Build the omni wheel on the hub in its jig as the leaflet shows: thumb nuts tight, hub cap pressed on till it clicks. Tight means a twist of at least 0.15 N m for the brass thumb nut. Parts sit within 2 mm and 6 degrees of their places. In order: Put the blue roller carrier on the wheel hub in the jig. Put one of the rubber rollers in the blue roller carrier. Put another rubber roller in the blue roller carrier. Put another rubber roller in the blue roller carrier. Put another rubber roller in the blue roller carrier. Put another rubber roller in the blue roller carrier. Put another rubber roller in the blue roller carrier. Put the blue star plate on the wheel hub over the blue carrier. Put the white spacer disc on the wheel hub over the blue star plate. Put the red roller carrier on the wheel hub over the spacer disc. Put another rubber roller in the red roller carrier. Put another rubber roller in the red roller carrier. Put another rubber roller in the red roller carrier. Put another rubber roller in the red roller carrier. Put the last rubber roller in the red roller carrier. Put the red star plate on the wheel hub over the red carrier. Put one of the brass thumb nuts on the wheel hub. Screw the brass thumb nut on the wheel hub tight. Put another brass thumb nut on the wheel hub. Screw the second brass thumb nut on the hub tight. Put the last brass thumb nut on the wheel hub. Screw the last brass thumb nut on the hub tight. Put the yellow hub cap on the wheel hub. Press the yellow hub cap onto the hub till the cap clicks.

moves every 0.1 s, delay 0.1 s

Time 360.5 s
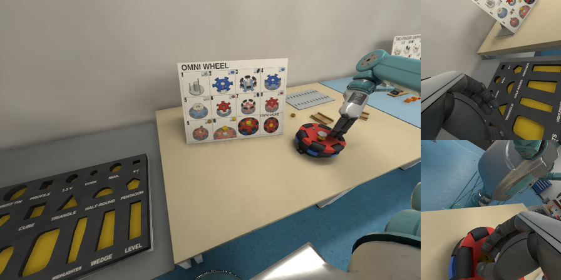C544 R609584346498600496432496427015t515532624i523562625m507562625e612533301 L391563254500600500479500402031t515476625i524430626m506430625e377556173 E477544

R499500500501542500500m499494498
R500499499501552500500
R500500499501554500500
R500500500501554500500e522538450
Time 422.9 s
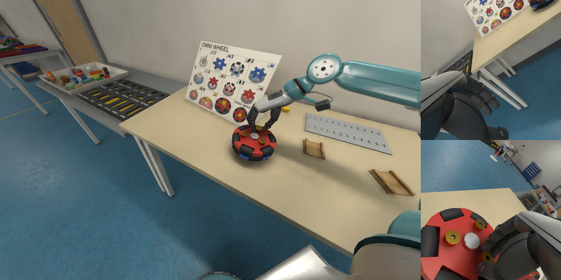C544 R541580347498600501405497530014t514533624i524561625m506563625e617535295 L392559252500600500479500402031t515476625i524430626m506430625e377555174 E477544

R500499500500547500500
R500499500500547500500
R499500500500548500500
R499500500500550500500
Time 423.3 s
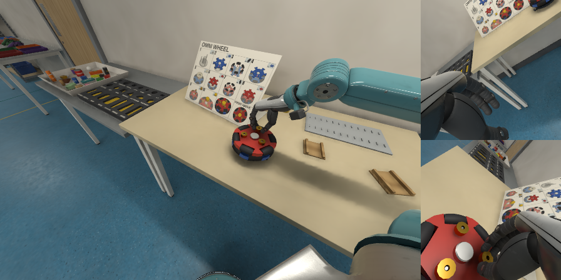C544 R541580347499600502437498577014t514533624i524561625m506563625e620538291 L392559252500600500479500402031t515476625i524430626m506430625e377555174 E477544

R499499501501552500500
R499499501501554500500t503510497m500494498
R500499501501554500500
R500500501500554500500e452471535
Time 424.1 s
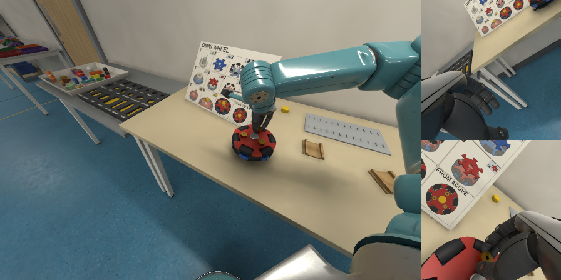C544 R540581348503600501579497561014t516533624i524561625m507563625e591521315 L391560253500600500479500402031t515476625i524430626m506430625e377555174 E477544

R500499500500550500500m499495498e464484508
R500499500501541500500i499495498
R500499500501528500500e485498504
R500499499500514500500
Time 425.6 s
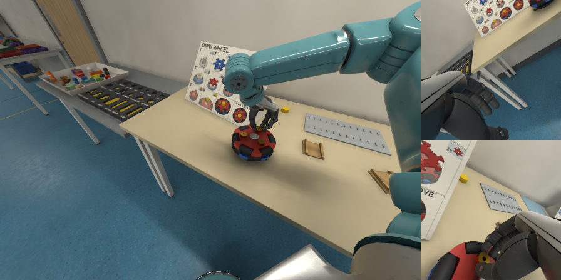C544 R540579348503600501594496534019t516531624i524564625m506565625e581514317 L392560253500600500479500402031t515476625i524430626m506430625e377555174 E477544

R500500499500447500500t500497500
R500500499500447500500t499498500i500502500e552527475
R501500500499447501500m500501501
R501500500499447501500
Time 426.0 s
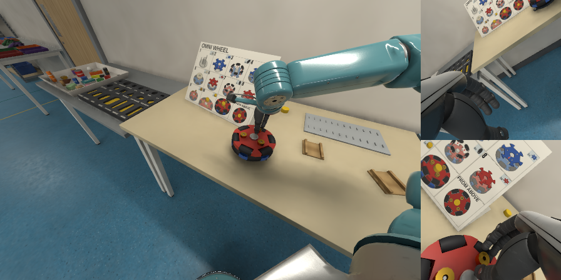C544 R540579347502600503543496590025t516527624i524567625m506567625e599518309 L392560252500600500479500402031t515476625i524430626m506430625e377555174 E477544

R501499500500447500500t500499500
R501500500501447500500
R501500501500448501500
R502500501499450501500e513515482
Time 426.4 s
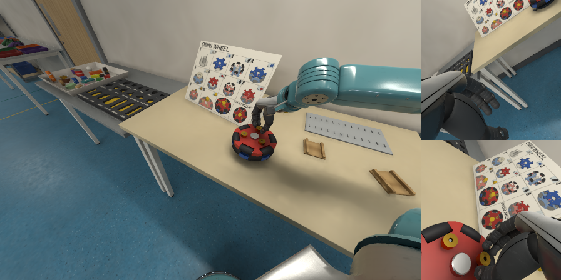C544 R541578347500600503478497598026t515526624i524568625m506568626e617533295 L392559252500600500479500402031t515476625i524430626m506430625e376555174 E477544

R501500501499453501500
R501500501500454501500
R501501502500453501500
R500500502500451500500
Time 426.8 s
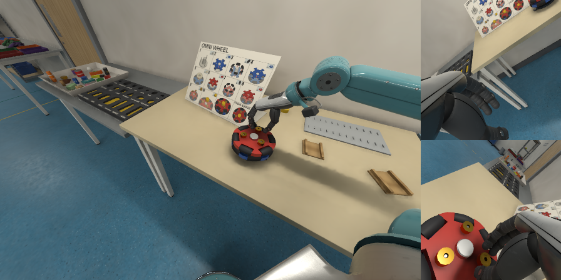C544 R541579347498600501416497554027t515526624i524568625m506568626e619538291 L392560253500600500479500402031t515476625i524430626m506430625e377555174 E477544

R500499501500449500500
R499499501500447500500
R499500501500446501500
R499500500500446500500
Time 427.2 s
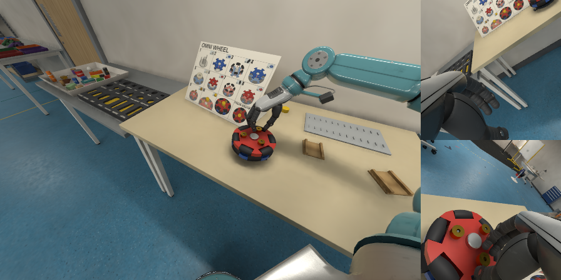C544 R541579348497600499401497485027t515526624i524568625m506568626e611532301 L392560252500600500479500402031t515476625i524430626m506430625e377555174 E477544

R499500500500446500500
R499500500500446499500e454494532
R499501500500446499500e454492526
R499500500500447499500
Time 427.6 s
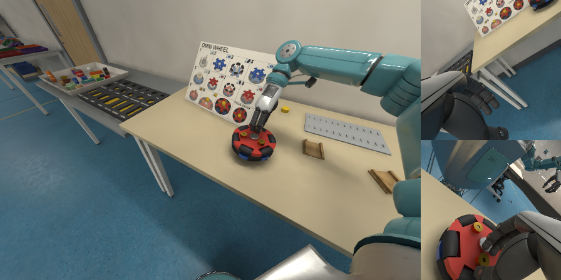C544 R541579348497600498433496426027t515526624i524568625m506568626e595530315 L392560252500600500479500402031t515476625i524430626m506430625e377555174 E477544

R499500500500447499500e460492516
R500502500500449499500e467491511
R500503501501458499500e476488506
R501503500501469499500e484489503
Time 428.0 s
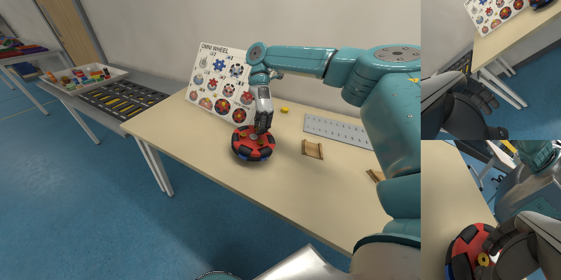C544 R540580348499600496510496401027t515526624i524568625m506568626e579527322 L391561253500600500479500402031t515476625i524430626m506430625e377556174 E477544

R501503500500484499500
R500501501500494499500
hold
hold
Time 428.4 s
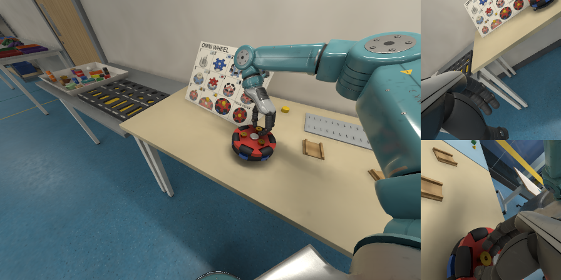C544 R540581348501600496538496408027t515526624i524568625m506568626e575524322 L392560252500600500479500402031t515476625i524430626m506430625e377555174 E477544

Rm500499500
Rt500505500i500495500m500494500
hold
Ri500495500m500494500
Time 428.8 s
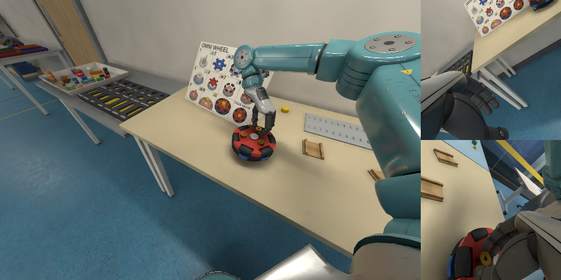C544 R540581348502600496538496408025t515527624i524567625m506567626e574524322 L391560253500600500479500402031t515476625i524430626m506430625e377555174 E477544

Rt500504500i500496500
Rt500501500i500499500
Rt500505498i499498499m500497498
Rt501510497i499496498m500495497
R500500500500501500500t501512496i499495498m500495497
R500500500500514500500i499494499m500495498
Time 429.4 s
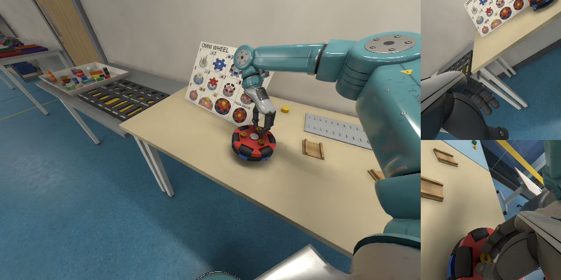C544 R540581348502600496538496408015t515531624i523562625m506561625e574524322 L391560253500600500479500402031t515476625i524430626m506430625e377555174 E477544

R500501500501534500500i499495499
R501501500501548500500
R501501499500552501500
R501501499500553501500e538500484
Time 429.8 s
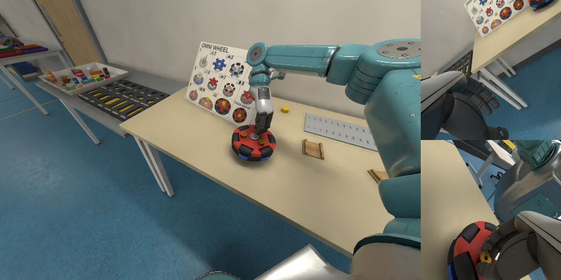C544 R540581348500600497489497401014t515532624i524561625m507560625e580526321 L391560253500600500479500402031t515476625i524430626m506430625e377555174 E477544

R501501499500553500500
R501501499500554500500
R501501499500554501500
R501501499500553501500
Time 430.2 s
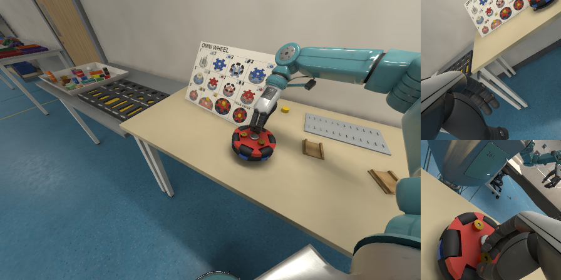C544 R541581348498600498423497436014t515532624i523561625m507560625e597527313 L391560252500600500479500402031t515476625i524430626m506430625e377555174 E477544

R501500499500553501500
R500501499500552500500
R500501499501551500500
R500501499501550500500
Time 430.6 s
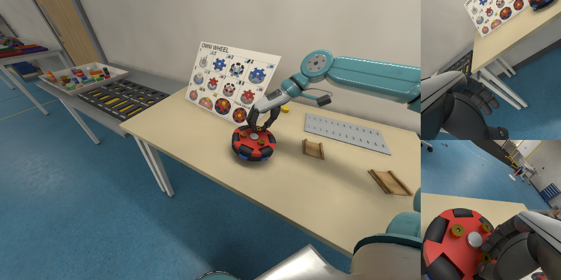C544 R541581348497600500400497506014t514532623i523561625m507560625e613533299 L391560253500600500479500402031t515476625i524430626m506430625e377555174 E477544

R500501498501548501500
R500500498501547501500
R499500499500546500500
R499501499500547499500
